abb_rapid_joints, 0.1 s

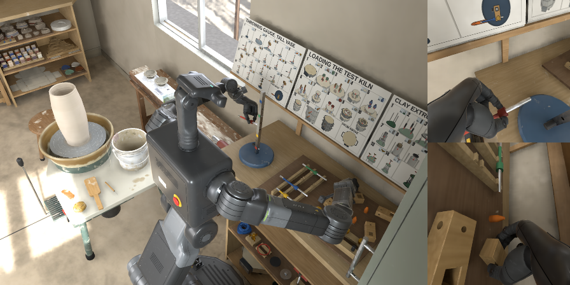R joints 69 42 -95 69 53 -22 -13, 644 -276 32, 46 -34 -82, 59 81 0, 31, tips 15 24 124, 24 69 125, 7 69 125, -10 40 63, -21 39 57. L joints 47 46 -35 71 80 -68 11, 559 313 121, -20 -47 -86, -98 10 17, 5, tips 15 -32 124, 16 -59 125, 7 -45 63, -10 -43 56, -22 -42 51. Torso joints 384. Base. Camera -471 -775 1315, 44 60 -67, 81 -59 0
T_ROB_R: MoveAbsJ [69.3,41.6,-94.8,69.5,52.7,-21.6,-13.1], vmax, fine, tool0;
T_ROB_R: g_MoveTo 30.8;
T_ROB_R: Set_thumb [15.3,23.5,124.2];
T_ROB_R: Set_index [23.6,69.2,125.2];
T_ROB_R: Set_middle [6.7,69.4,124.9];
T_ROB_R: Set_ring [-9.5,40.2,63.4];
T_ROB_R: Set_little [-21.0,39.2,57.2];
T_ROB_L: MoveAbsJ [47.1,46.3,-34.9,70.9,79.8,-68.5,11.2], vmax, fine, tool0;
T_ROB_L: g_MoveTo 5.1;
T_ROB_L: Set_thumb [15.4,-32.2,124.3];
T_ROB_L: Set_index [15.6,-59.2,125.5];
T_ROB_L: Set_middle [6.6,-45.3,62.9];
T_ROB_L: Set_ring [-10.2,-42.6,55.9];
T_ROB_L: Set_little [-22.1,-41.8,50.8];
Set_torso [384.4];
Set_base [0.0,0.0,0.0];

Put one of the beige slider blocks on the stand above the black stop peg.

T_ROB_R: MoveAbsJ [70.3,42.3,-94.7,70.8,53.3,-22.7,-13.3], vmax, fine, tool0;
T_ROB_R: g_MoveTo 15.7;
T_ROB_R: Set_thumb [17.2,45.4,118.2];
T_ROB_R: Set_index [22.6,58.2,122.3];
T_ROB_R: Set_middle [5.6,58.5,121.0];
T_ROB_R: Set_ring [-9.5,40.2,61.2];
T_ROB_R: Set_little [-20.0,39.2,55.0];
T_ROB_L: MoveAbsJ [47.1,46.4,-34.8,71.0,79.8,-68.5,11.2], vmax, fine, tool0;
T_ROB_L: g_MoveTo 0.0;
T_ROB_L: Set_thumb [17.0,-46.7,119.8];
T_ROB_L: Set_index [17.6,-45.2,120.5];
T_ROB_L: Set_middle [6.5,-45.4,63.0];
T_ROB_L: Set_ring [-10.6,-42.0,56.7];
T_ROB_L: Set_little [-21.5,-41.9,51.5];
Set_base [0.0,-0.1,0.0];
